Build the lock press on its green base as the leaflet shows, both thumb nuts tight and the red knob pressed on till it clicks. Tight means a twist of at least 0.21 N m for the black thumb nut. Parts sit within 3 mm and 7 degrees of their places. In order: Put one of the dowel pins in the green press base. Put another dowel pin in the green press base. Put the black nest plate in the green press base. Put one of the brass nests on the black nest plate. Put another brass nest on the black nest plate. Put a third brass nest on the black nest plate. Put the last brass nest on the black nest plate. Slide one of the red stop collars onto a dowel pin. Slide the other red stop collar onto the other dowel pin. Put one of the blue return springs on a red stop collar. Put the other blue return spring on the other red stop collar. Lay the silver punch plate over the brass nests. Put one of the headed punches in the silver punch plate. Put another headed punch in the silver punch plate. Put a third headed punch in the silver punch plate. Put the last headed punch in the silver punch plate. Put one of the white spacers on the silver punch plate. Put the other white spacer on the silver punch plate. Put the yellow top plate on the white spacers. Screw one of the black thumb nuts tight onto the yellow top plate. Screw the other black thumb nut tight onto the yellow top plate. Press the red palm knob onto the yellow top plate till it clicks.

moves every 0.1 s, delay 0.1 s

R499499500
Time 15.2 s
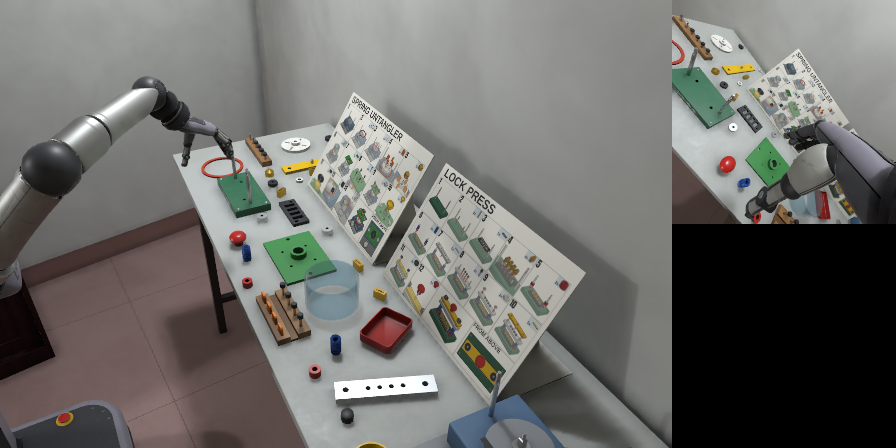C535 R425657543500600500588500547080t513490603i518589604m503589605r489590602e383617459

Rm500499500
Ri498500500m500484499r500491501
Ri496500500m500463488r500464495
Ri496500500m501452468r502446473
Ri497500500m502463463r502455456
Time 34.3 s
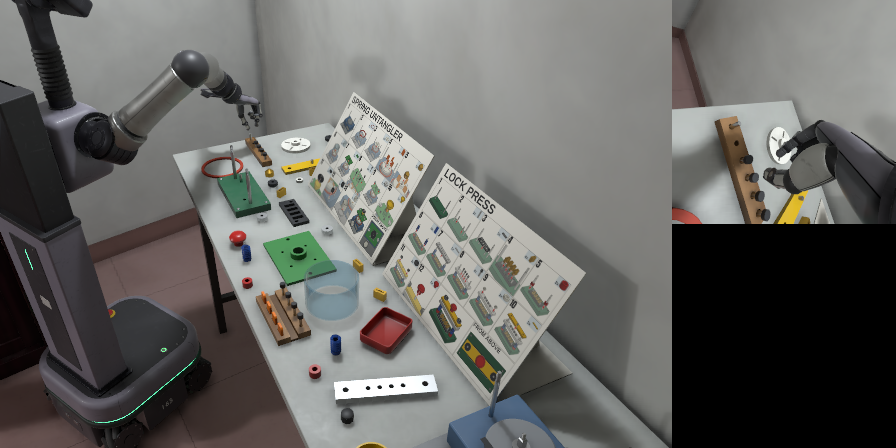C535 R431698674515598488570498571010t513523605i513555606m506537562r492534555e410624594

hold
R496501512497502497500
R492502525493505495500
R486504540489507492500
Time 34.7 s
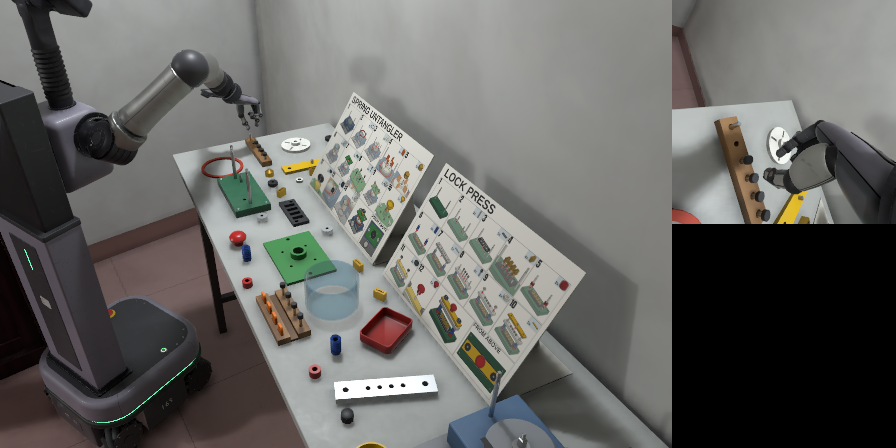C535 R430698677516597485572499570010t513523605i513555606m506537562r492534555e409623598

R483507548488508490500
R485515540490507492500
R489522526
R494519512497502497500
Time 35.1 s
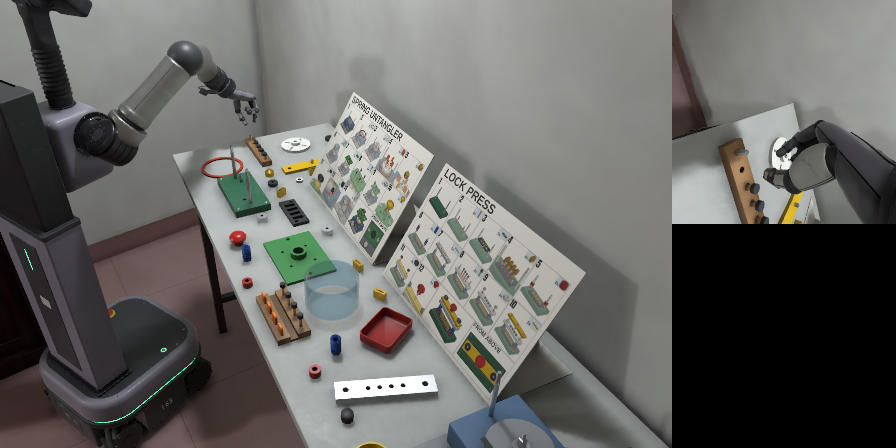C535 R426702689523593472577500564010t513523605i513555606m506537562r492534555e401626618

R497512504
hold
hold
hold
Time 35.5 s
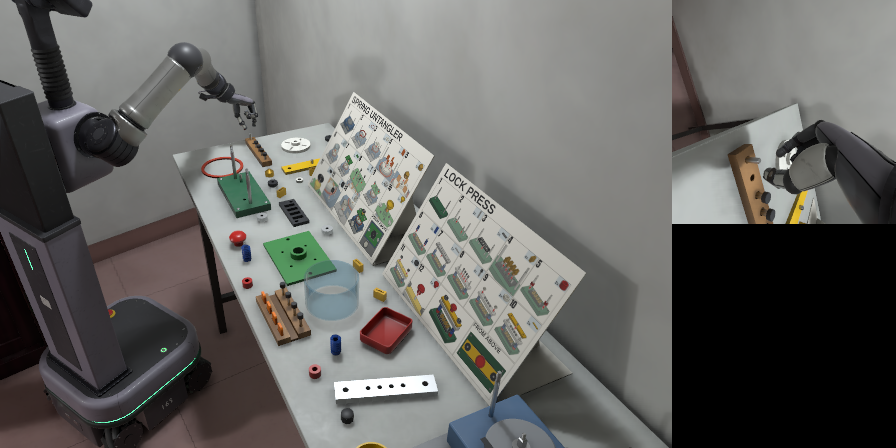C535 R426705690524593471577500563010t513523605i513555606m506537562r492534555e401627621

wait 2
R499507500
R498514501
R498519501
R498519501
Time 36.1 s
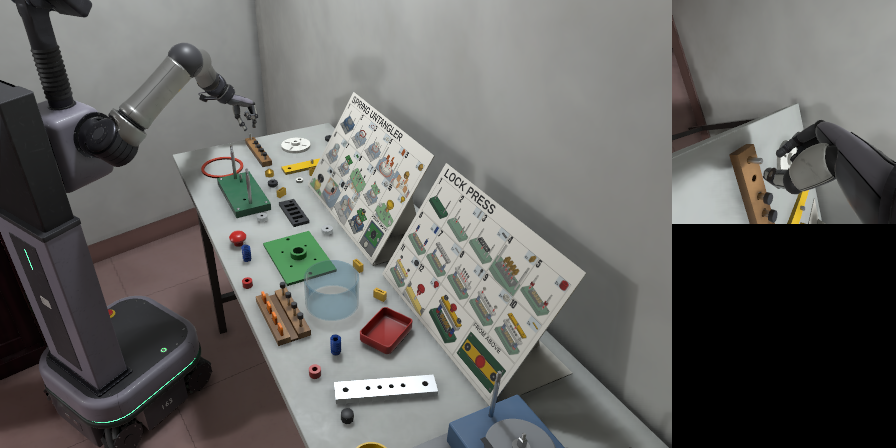C535 R426709690524593471577500563010t513523605i513555606m506537562r492534555e401629623

R499516500
R499513500
R499508500
hold
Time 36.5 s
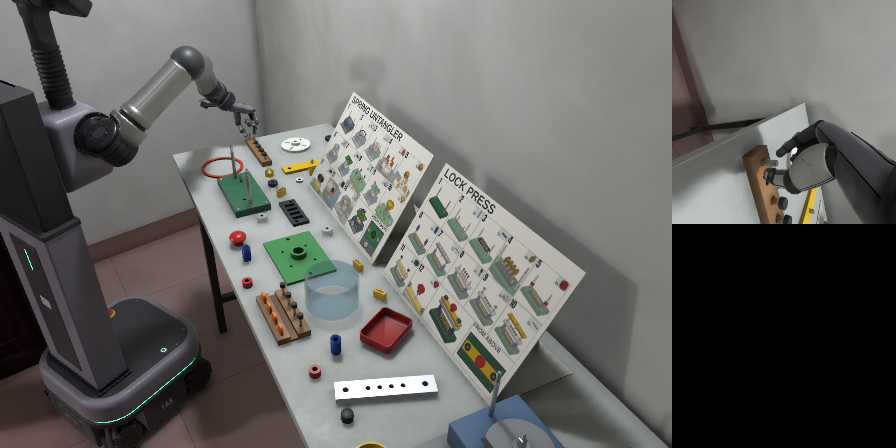C535 R426713691524593471577500563010t513523605i513555606m506537562r492534555e401631624

hold
hold
Rt499505500i500495500
Rt499506500i500494500
Ri501494500
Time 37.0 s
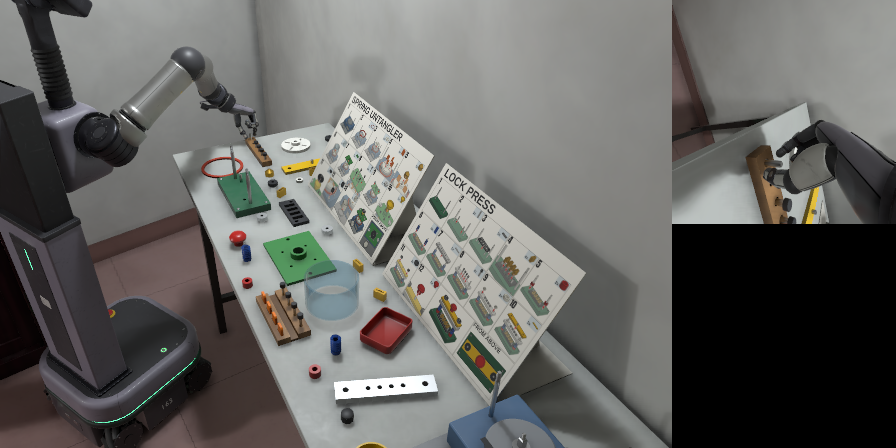C535 R426714691524593471577500563005t512526605i513552606m506537562r492534555e401631625

Rt500506500i501493500
Rt501505500i501494500
Rt500505500i500493500
Rt500503499i500495499
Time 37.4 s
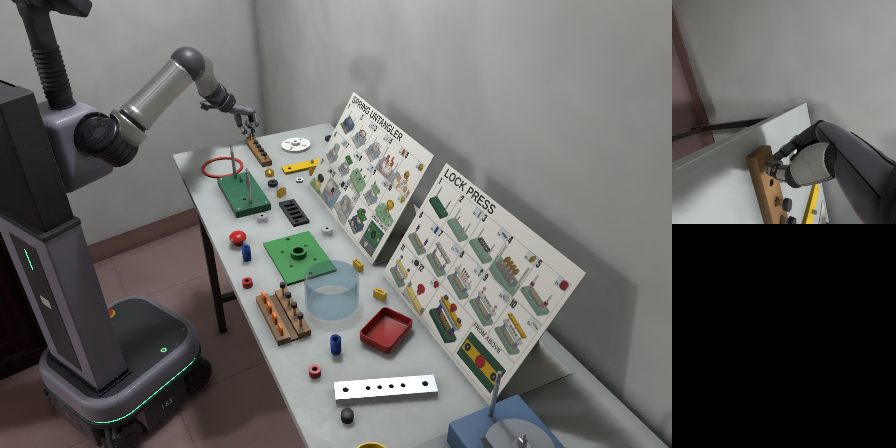C535 R426714691524593471577500563000t512530605i513547607m506537562r492534555e401631625

Rt501505498i501494498m500500498r500500499
Ri501495498m500500497r500500498
Ri501497498
Rm500500497r500500498
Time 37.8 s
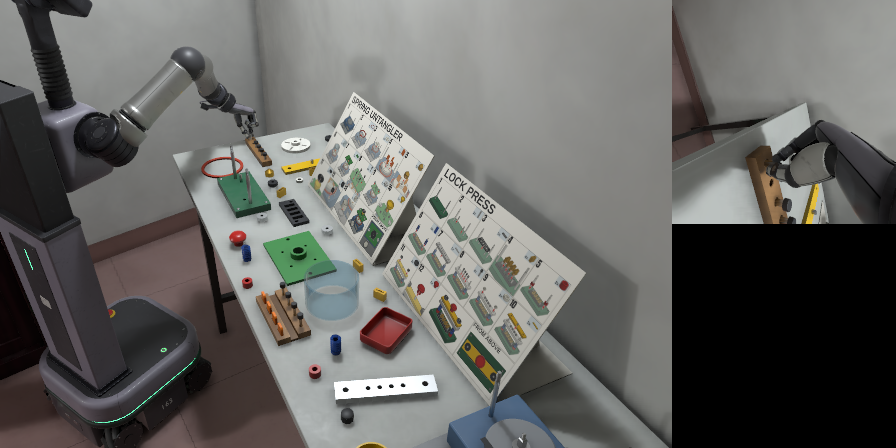C535 R426714691524593471577500563000t513529605i514544606m506537560r492534554e401631624

hold
R499497499
R499486499t500506498r500501498
R499472498
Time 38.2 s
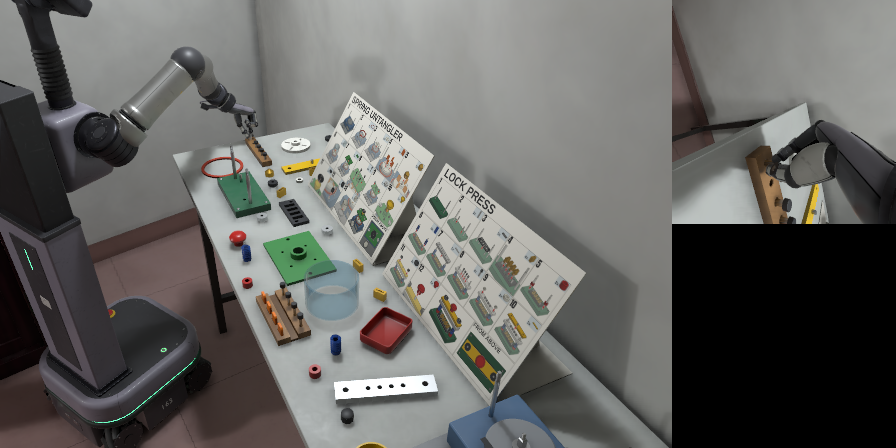C535 R426713691524593471577500563000t513529605i514544606m506537558r492534552e401631624

R500455495
R502444489t500507498i500499499
R502438485t500507499i500497499
R503438482
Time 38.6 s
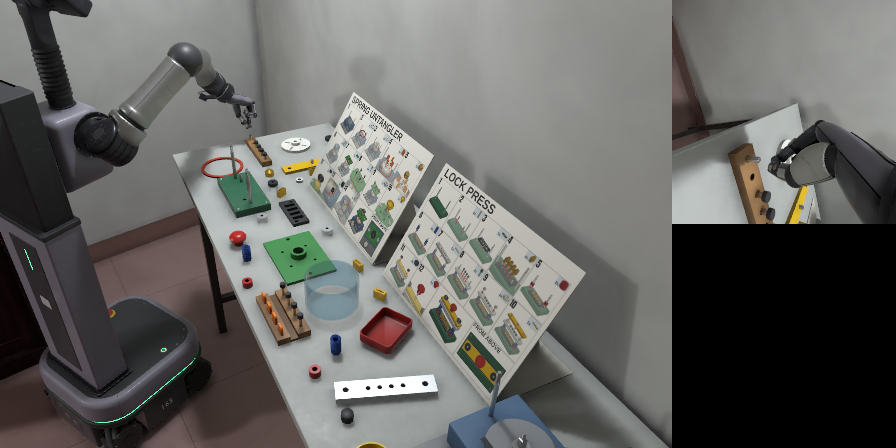C535 R426700689524593471577500563000t513533604i515541605m506537558r492535551e401624617

R502443482i500496499
R501452484t501506499i501497499r500500501
R500467490t501507498i501496498
R500482495i501495498
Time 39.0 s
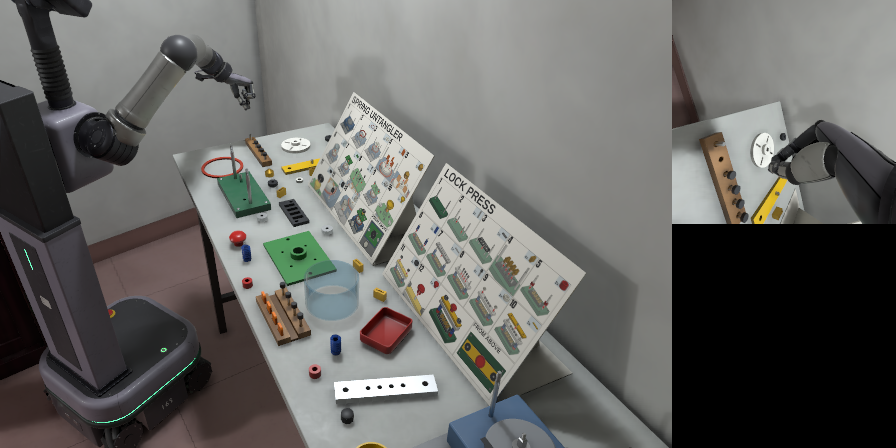C535 R427683683524593472577499564000t512534605i514543605m506537558r492535551e400618608

hold
Rr500500499
R499499500
hold
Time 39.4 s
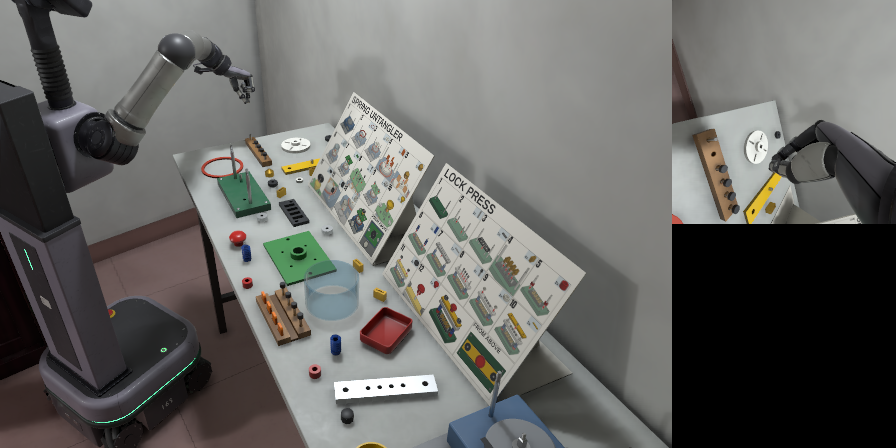C535 R427680683524593471577500563000t512535604i514543605m506537558r492535551e400618607

R498507503t501503499i501495499r500500501
R498520508t501497500i500502500m500500502r500500502
R496536515t500491500i498509500m500500504r500499504
R495550521t500489500i498513500m500500504r500499504
R495555521i499510500
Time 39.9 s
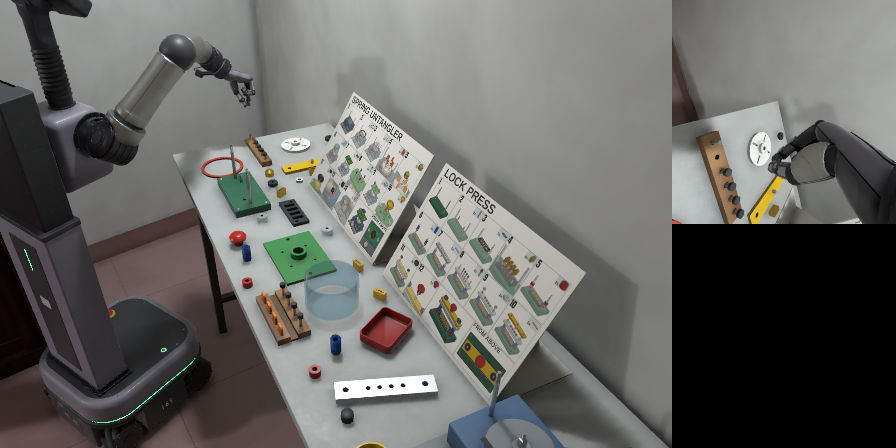C535 R427689686524593471577500563002t513529604i513550605m506537561r492534554e400621613

R496555516
R497543509i500501500
R498526504
R498511501
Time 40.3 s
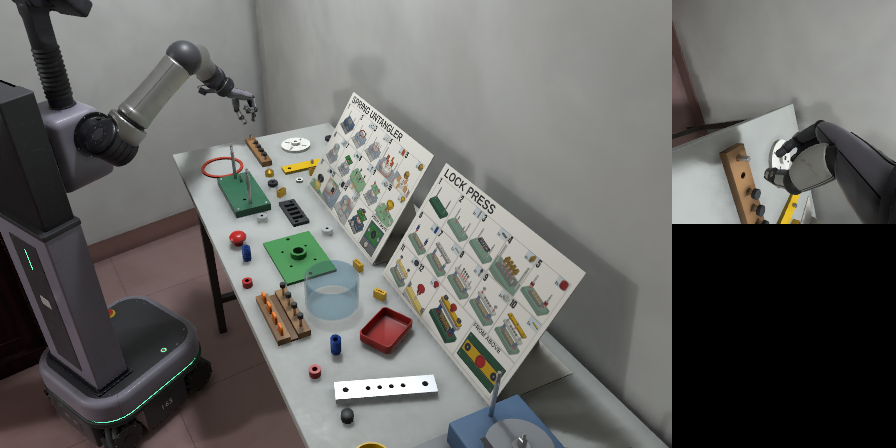C535 R426703690524593471577500563009t512524604i513555606m506537562r492534555e401627621

hold
hold
hold
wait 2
R499507500500500501500
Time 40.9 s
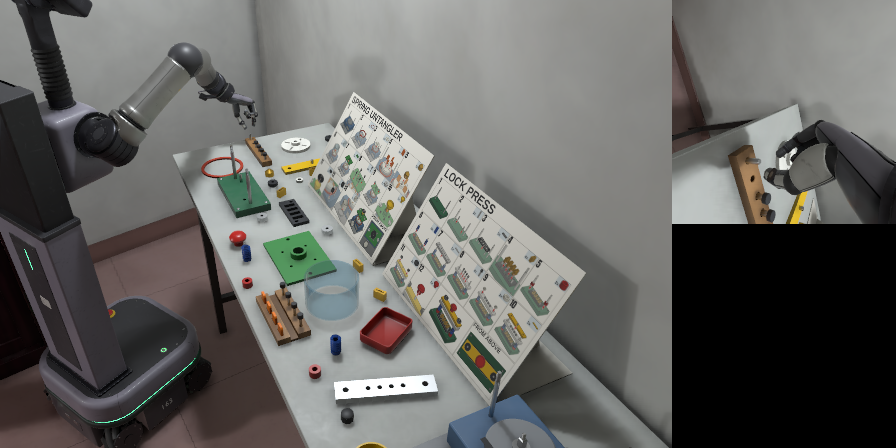C535 R426705691524593471577500563009t513524604i513555606m506537562r492534555e401628621

R499515500
R499520500
R499520500
R499516500
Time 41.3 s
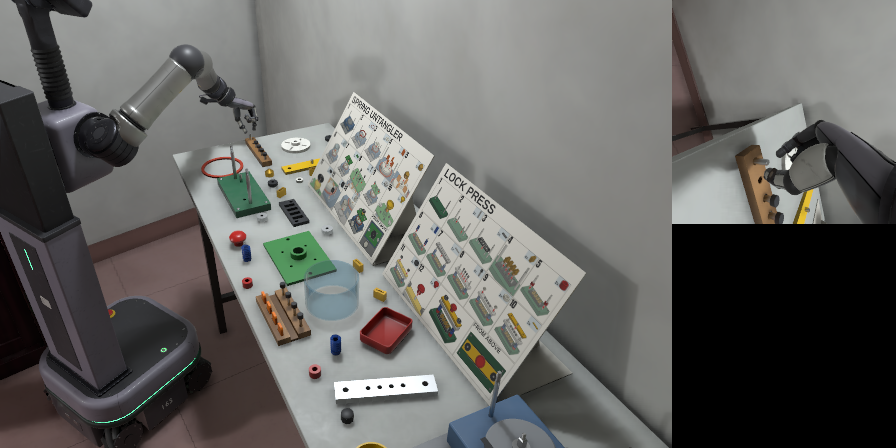C535 R426710691523593471577501563009t513524604i513555606m506537562r492534555e401630623

R499513500
hold
hold
hold
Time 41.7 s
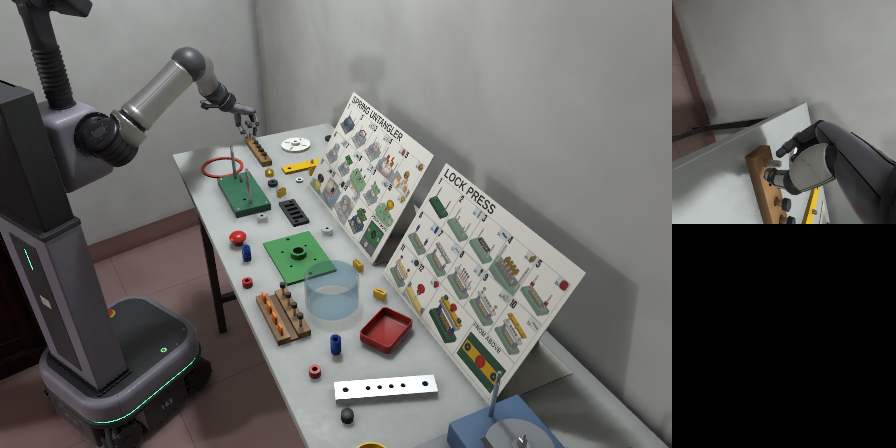C535 R426714691523593471577500563009t513524604i513555606m506537562r492534555e401631624

hold
Rt500504500i500495500
Rt500505500
Rt500505500i500494500
Rt500505500i501494500
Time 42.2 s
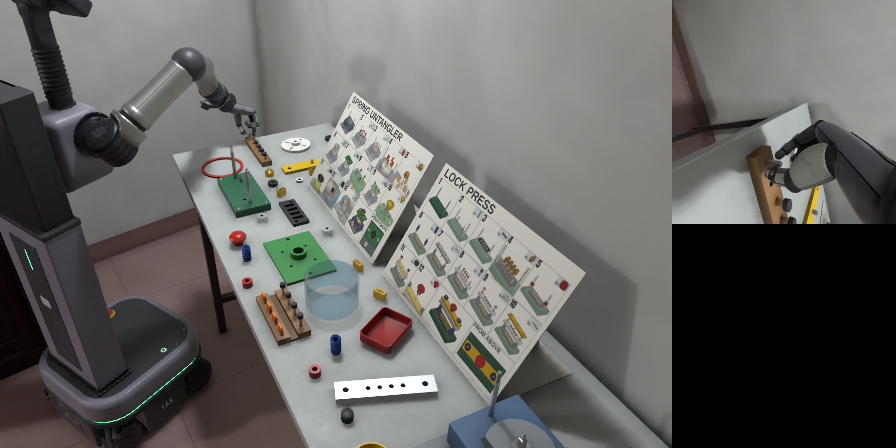C535 R426714691523593471577501563003t513528604i513550606m506537562r492534555e401631624

Rt500504500i501494500
Rt500504500i501494499
Rt500502499i500496499
Rt501504498i501495498m500500499r500500498
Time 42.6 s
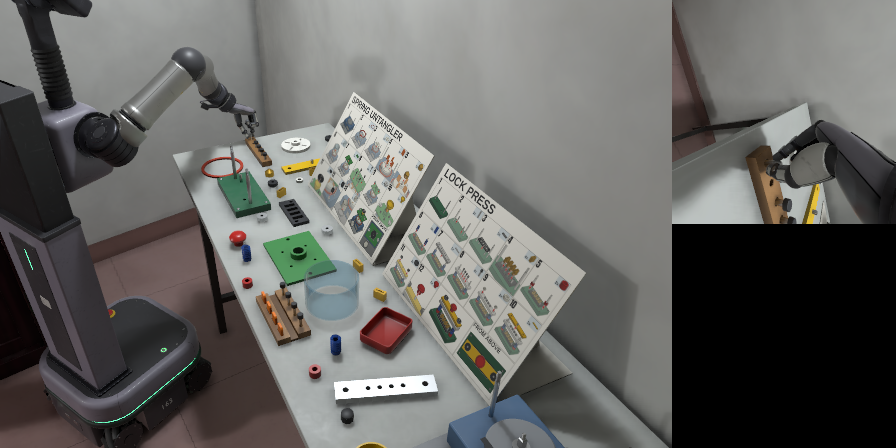C535 R426714691523593471577500563000t513529605i514546606m506537562r492534555e401631624

Rm500500497
Rt501506498i501494498r500500497
Rt500506499m500500497
hold
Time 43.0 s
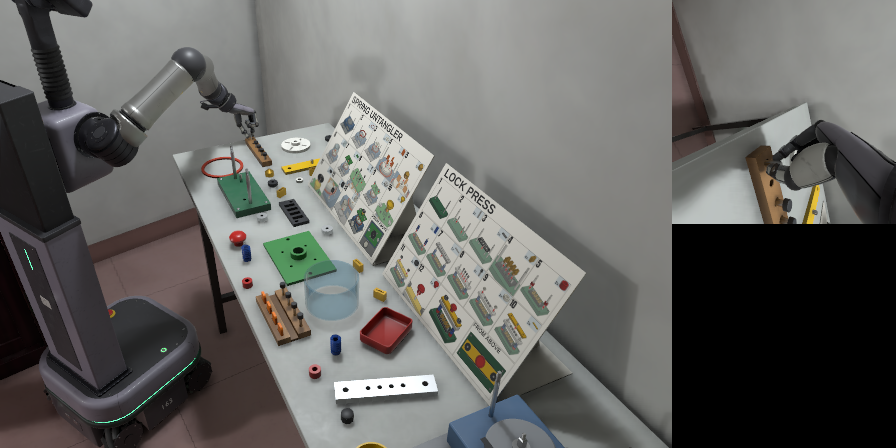C535 R426714691523593471577500563000t513530604i514546606m506537559r492534553e401631624

Rr500501498
R499498500
R499494500
R499484499
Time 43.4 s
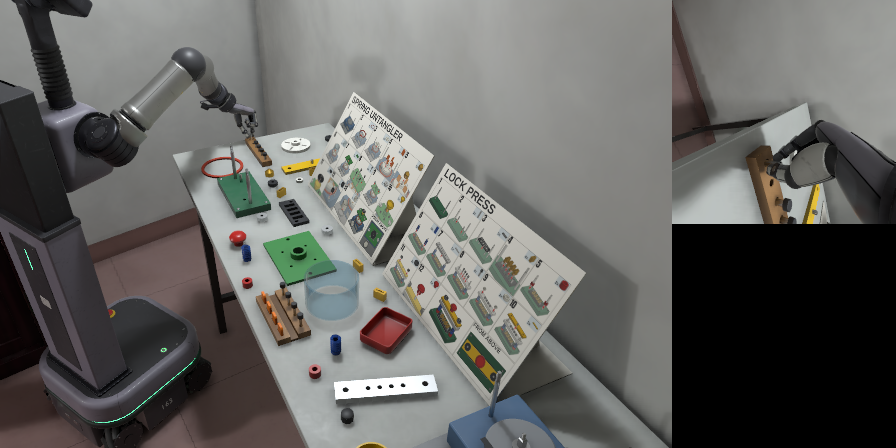C535 R426713691523593471577501563000t512530605i514546606m506537558r492535551e401631624

R499472498
R500458494
R501447490
R502440485
